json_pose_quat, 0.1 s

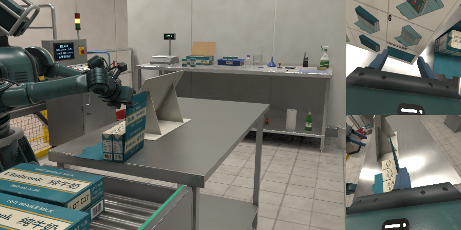R 626 -234 218, 25 83 -50, 96 -29 0, 0. L 488 169 158, 63 -11 -77, -17 -99 0, 78. Base. Camera 945 -1456 471, -13 96 -23, 99 14 0
{"right": {"position": [0.626, -0.234, 0.218], "rotation": [0.300, -0.694, -0.517, -0.402], "gripper": 0.000}, "left": {"position": [0.488, 0.169, 0.158], "rotation": [0.027, 0.937, -0.081, 0.339], "gripper": 0.078}, "base": [0.000, 0.000, 0.000]}

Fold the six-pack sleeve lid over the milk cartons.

{"right": {"position": [0.619, -0.234, 0.218], "rotation": [0.305, -0.687, -0.526, -0.398], "gripper": 0.001}, "left": {"rotation": [0.028, 0.937, -0.081, 0.339]}}
